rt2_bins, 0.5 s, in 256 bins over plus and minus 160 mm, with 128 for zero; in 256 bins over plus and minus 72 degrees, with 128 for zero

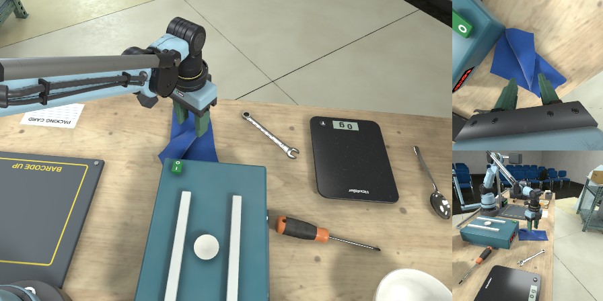R 438 139 968, 0 0 -100, -18 98 0, 44. Camera 199 -207 1481, 40 40 -83, 75 -66 5

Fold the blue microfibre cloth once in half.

0 127 128 111 128 128 128 149
